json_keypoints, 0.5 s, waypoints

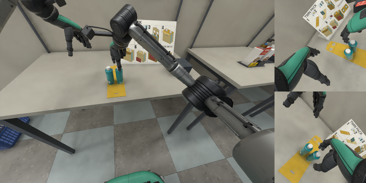R 620 -11 135, 4 -1 -100, 98 20 4, 59, tips 15 10 125, 23 83 125, 7 84 125, -10 40 66, -21 40 59. L 685 153 188, -5 0 -100, -87 50 5, 96, tips 15 12 123, 21 -106 124, 4 -106 125, -13 -107 122, -28 -104 102. Base. Head -12 32. Camera 193 -17 375, 68 -17 -72, -19 -98 5
{"right": {"points": [615.6, -10.1, 254.6, 582.0, -19.4, 133.2, 658.9, -3.5, 136.2], "thumb": [15.1, 10.1, 124.6], "index": [23.5, 83.3, 125.5], "middle": [6.7, 84.0, 125.0], "ring": [-9.6, 39.8, 66.3], "little": [-21.1, 39.6, 59.1]}, "left": {"points": [691.5, 153.6, 307.7, 634.8, 182.2, 190.5, 735.3, 124.4, 185.3], "thumb": [15.1, 12.0, 123.1], "index": [21.1, -105.7, 124.2], "middle": [4.0, -106.2, 125.3], "ring": [-12.5, -106.9, 121.5], "little": [-28.1, -104.4, 102.2]}, "base": [0.0, 0.0, 0.000], "head": [-0.201, 0.559]}

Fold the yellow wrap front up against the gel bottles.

{"right": {"points": [504.7, -5.0, 245.3, 474.6, -11.6, 122.9, 551.9, 2.4, 128.4], "thumb": [15.2, 10.2, 124.6], "index": [23.9, 83.3, 125.4], "middle": [6.6, 83.6, 125.4], "ring": [-9.6, 39.9, 66.0], "little": [-21.3, 39.5, 58.7]}, "left": {"points": [756.1, 75.3, 259.0, 699.7, 104.0, 141.7, 800.2, 46.2, 136.6]}}
